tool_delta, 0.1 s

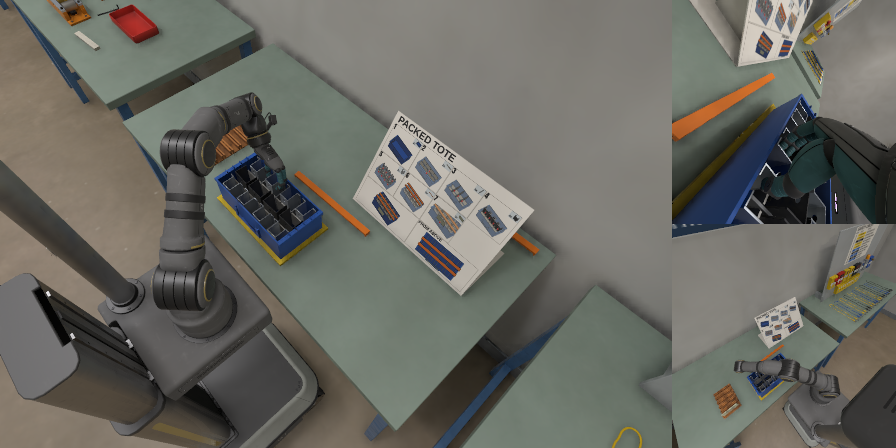R -172 940 726, -12 98 -13, 66 -2 -75, 40, tips 12 13 105, 18 65 106, 4 66 105. Base. Camera 1031, 0 85 52, 100 0 0

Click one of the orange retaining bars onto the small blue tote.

R499500490500500500501t500500500i500500500m500500500 B500500500
